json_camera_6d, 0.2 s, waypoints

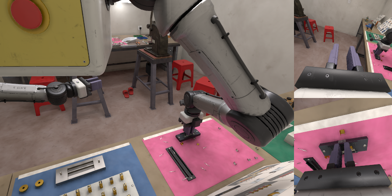R 196 154 782, -3 86 50, 91 -18 37, 10. L -229 -70 761, 77 -30 56, 64 41 -65, 24. Base. Camera 554, 3 -86 -51
{"right": {"position": [0.196, 0.154, 0.782], "rotation": [-0.415, -0.471, 0.779, 0.909, -0.182, 0.375], "gripper": 0.010}, "left": {"position": [-0.229, -0.070, 0.761], "rotation": [0.034, -0.861, -0.508, 0.638, 0.410, -0.652], "gripper": 0.024}, "base": [0.000, 0.000, 0.000]}

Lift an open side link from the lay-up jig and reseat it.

{"right": {"position": [0.196, 0.154, 0.782], "rotation": [-0.415, -0.471, 0.779, 0.909, -0.182, 0.374], "gripper": 0.018}, "left": {"position": [-0.229, -0.070, 0.761], "rotation": [0.034, -0.861, -0.508, 0.638, 0.410, -0.652], "gripper": 0.024}, "base": [0.000, 0.000, 0.000]}
